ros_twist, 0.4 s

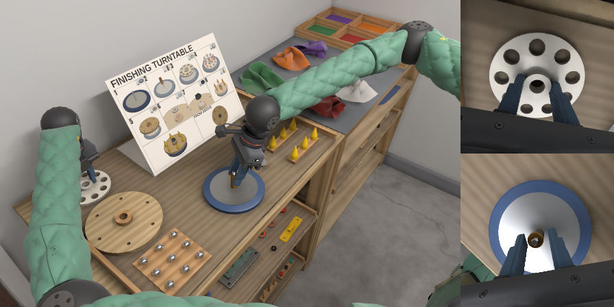R 692 142 67, 11 31 -94, 94 -34 0, 31. L 955 476 33, 0 -1 -100, 21 -98 1, 37. Camera 162 564 761, 59 -45 -67, -61 -80 0

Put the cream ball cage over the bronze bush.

right_twist: {linear: {x: 0.001, y: -0.002, z: 0.094}, angular: {x: 0.00, y: 0.00, z: 0.00}}
right_gripper: {position: 0.031}
left_twist: {linear: {x: -0.047, y: -0.035, z: 0.064}, angular: {x: 0.00, y: 0.00, z: 0.00}}
left_gripper: {position: 0.000}
